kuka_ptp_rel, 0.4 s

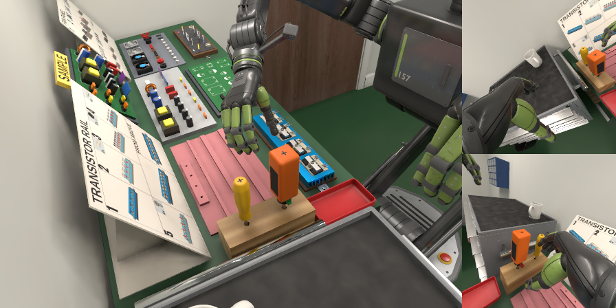R joints 124 35 -122 96 132 -18 14, 546 -10 998, -1 55 -84, 83 47 30, 80, tips 15 -1 125, 21 94 125, 4 94 125, -13 95 121, -28 96 107. L joints 102 50 -46 98 76 -115 38, 458 289 1124, 0 0 -100, -100 0 0, 96, tips 15 12 123, 21 -106 124, 4 -106 125, -13 -107 122, -28 -104 102. Torso joints 274. Base. Camera 814 425 1431, -30 -67 -68, -87 49 -10

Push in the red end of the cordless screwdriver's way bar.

R: PTP_REL {A1 0.47, A2 -0.62, A3 -12.75, A4 8.05, A5 0.83, A6 22.96, A7 10.68}
R: GRIP(80.3)
